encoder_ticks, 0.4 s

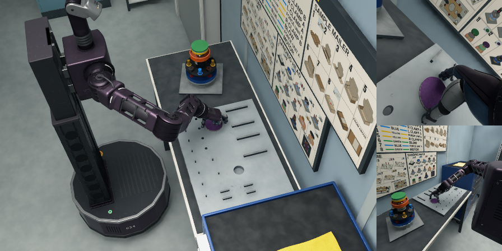R joints 89 58 -122 117 -151 53 -90, 480 -213 33, 1 0 -100, 100 -3 1, 81, tips 13 -9 103, 20 88 104, 5 89 105, -8 34 56, -18 32 50. Torso joints 587. Base. Camera 131 -1399 1577, 12 61 -78, 96 -28 -7
3056,2704,664,3374,332,2650,1024,81,13,-9,103,20,88,104,5,89,105,-8,34,56,-18,32,50,587,0,0,2048

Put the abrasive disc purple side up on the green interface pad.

3056,2702,662,3370,338,2646,1020,59,13,-1,105,20,82,106,5,81,105,-8,34,56,-18,32,50,587,0,0,2048
